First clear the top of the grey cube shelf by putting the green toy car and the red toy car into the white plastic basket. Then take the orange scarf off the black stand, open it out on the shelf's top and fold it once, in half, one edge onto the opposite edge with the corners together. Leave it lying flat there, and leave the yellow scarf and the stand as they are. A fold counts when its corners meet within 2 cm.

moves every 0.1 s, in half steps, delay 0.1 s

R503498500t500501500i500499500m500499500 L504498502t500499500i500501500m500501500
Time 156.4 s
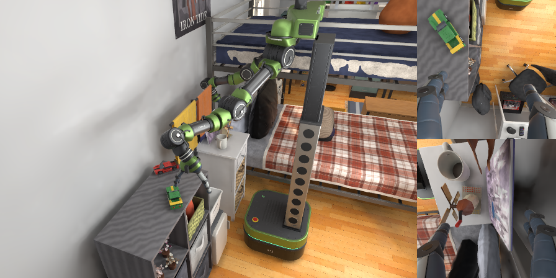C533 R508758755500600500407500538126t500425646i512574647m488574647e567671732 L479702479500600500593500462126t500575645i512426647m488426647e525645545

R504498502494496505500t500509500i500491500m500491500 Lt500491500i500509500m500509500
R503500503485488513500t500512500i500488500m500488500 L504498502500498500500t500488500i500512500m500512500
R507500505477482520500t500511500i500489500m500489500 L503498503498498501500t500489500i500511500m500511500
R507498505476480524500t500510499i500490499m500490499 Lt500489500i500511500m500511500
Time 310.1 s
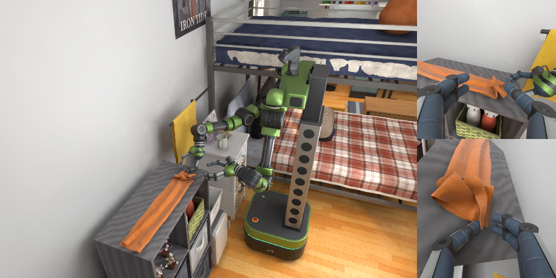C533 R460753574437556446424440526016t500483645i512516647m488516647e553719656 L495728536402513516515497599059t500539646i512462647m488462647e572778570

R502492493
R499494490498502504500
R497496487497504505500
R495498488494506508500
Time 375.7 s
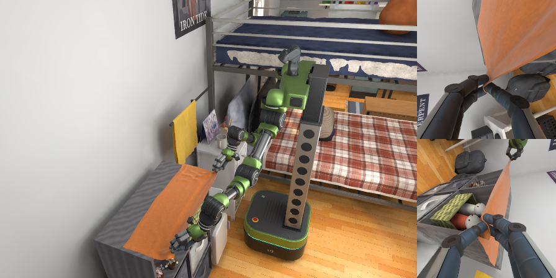C533 R504749567437542435465410475000t500496645i512502647m488503647e582755654 L458749439416535458535593508000t500503645i512496647m488496647e543734533

R461434516492516470500 L461434516473506481500
R452438518491518465500 L452438521470508478500
R445446522491520463500 L446446523467508478500
R443456523490520461500 L442456525466508477500
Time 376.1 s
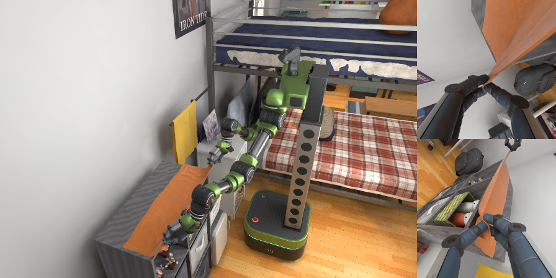C533 R496739570439551439446417484000t500496644i512502647m488503647e572744652 L450739442419538455547588491000t500502645i512496647m488496647e536730535

R439468524490520461500 L440468526465508478500
R437478526490520464500 L439478527465508478500
R437490526489518467500 L439490527467506478500
R437500526491518468500 L439500527469506480500
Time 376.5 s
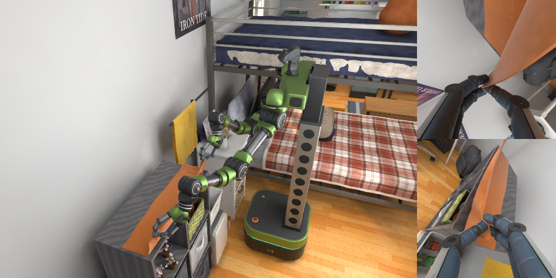C533 R485736574444561443428431496000t500496644i512502647m488503648e562732653 L439735446422539451557577471000t500502645i512496647m488496647e528727539

R437512526492516473500 L439510527474504483500
R439520527493512477500 L439522527478504484500
R445530525494510481500 L445528525482504489500
R450534522495508486500 L450532522486504491500
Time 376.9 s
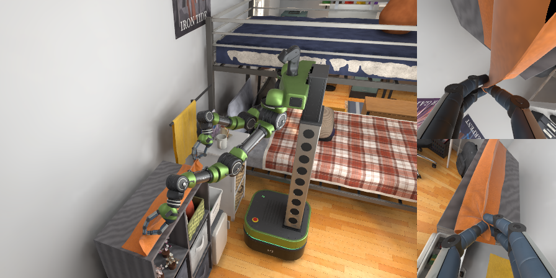C533 R474739578450566445418442505000t500496644i512502647m488503648e555722656 L428738450425540448563566459000t500502645i512496647m488496647e521723544

R461538519496506490500 L461536519490502495500
R468538515498504494500 L468536515493500495500
R475538514 L475536514
R479536513 L481536512
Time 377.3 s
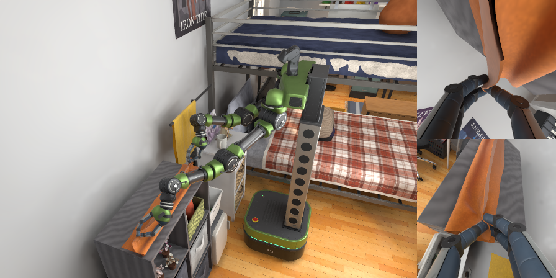C533 R467746581451568445416447509000t500496644i512502647m488503648e552717658 L421745452425540447565562456000t500502645i512495647m488496647e518718546

R485534510 L487534509
R488528508 L489528509
R492522507 L494520508
R497514505 L498512510e490428495
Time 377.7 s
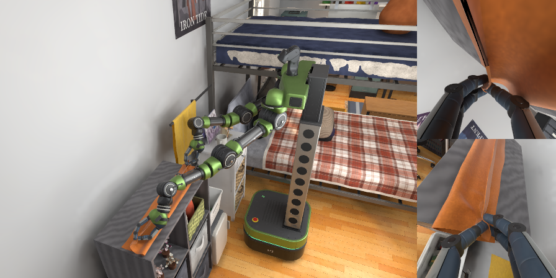C533 R464752582451568445416447509000t500496644i512502647m488503648e550714659 L418751453425540446565562456000t500502645i512495647m488496647e515710546

R501508504 Le493448498
L508498509e499474498
Le503494500
hold
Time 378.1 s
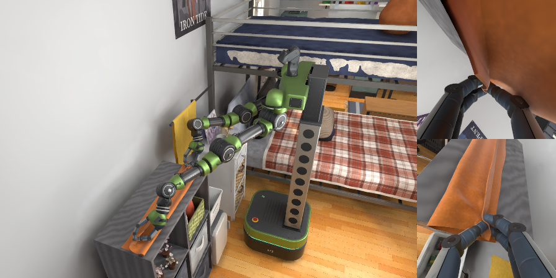C533 R463753582451568445416447509000t500496644i512502647m488503648e550713659 L417752453425539446565562456000t500502645i512495647m488496647e514702545

R505498503
hold
hold
hold
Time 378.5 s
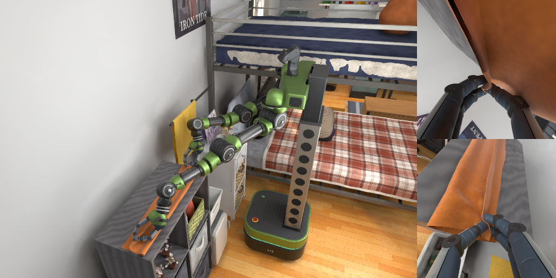C533 R463753582451568445416447509000t500496644i512502647m488503648e550713659 L417752454426540446565562456000t500502645i512495647m488496647e514703545

L508496506
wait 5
R507496505t500529480i500474484 L507494502500506503500t500469478m500526484e513550502
R507494505t500520487i500484489m500483489 L510492505498512504500t500479486i500517490m500517490e521596503
R505494503t500497497i500505497m500505497 L512492505498512507500t500504497i500496497m500495497
